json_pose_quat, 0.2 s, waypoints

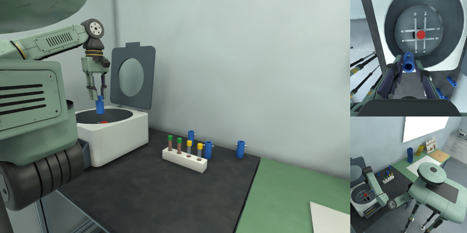R 604 240 267, 0 0 -100, 97 -25 0, 30. Base. Camera 68 -323 385, 89 36 -27, 38 -92 2
{"arm": {"position": [0.604, 0.240, 0.267], "rotation": [0.001, 0.790, 0.613, -0.001], "gripper": 0.030}, "base": [0.000, 0.000, 0.000]}

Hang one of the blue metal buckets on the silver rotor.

{"arm": {"position": [0.604, 0.275, 0.263], "rotation": [0.001, 0.773, 0.635, -0.002], "gripper": 0.001}}
